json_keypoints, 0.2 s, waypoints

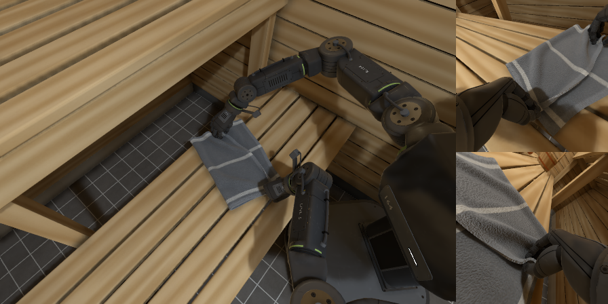R 489 -438 18, 5 -9 -99, 81 59 -2, 8, tips 13 28 105, 17 48 105, 4 50 105, -11 48 102, -23 52 92. L 335 -214 29, -19 -46 -87, -92 -24 32, 0, tips 12 -31 105, 17 -37 103, 3 -42 105, -11 -38 103, -23 -40 92. Camera 520 92 756, -5 -52 -85, -100 8 1
{"right": {"points": [482.7, -426.3, 137.1, 477.2, -445.9, 18.0, 499.8, -429.4, 17.6], "thumb": [12.9, 28.2, 104.7], "index": [17.2, 47.7, 105.5], "middle": [3.8, 49.9, 105.0], "ring": [-10.8, 48.0, 102.4], "little": [-23.0, 51.5, 91.8]}, "left": {"points": [357.7, -159.8, 133.6, 326.3, -216.8, 32.3, 344.6, -212.0, 25.9], "thumb": [11.6, -30.6, 104.6], "index": [17.1, -36.5, 103.4], "middle": [3.2, -42.1, 105.2], "ring": [-10.6, -38.3, 102.6], "little": [-22.7, -39.6, 92.1]}}

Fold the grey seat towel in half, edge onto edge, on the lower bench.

{"right": {"points": [485.7, -424.9, 136.0, 483.4, -442.2, 16.9, 499.6, -430.4, 16.6], "thumb": [12.9, 33.2, 104.7], "index": [17.2, 42.7, 105.9], "middle": [3.8, 44.9, 105.0], "ring": [-10.8, 42.0, 102.4], "little": [-23.0, 46.5, 91.8]}, "left": {"points": [357.7, -159.9, 133.6, 326.2, -216.8, 32.3, 344.6, -212.1, 25.9], "thumb": [13.1, -39.7, 102.1], "index": [16.9, -34.5, 102.3], "middle": [3.5, -39.5, 104.0], "ring": [-10.5, -38.7, 102.5], "little": [-22.7, -40.4, 92.1]}}
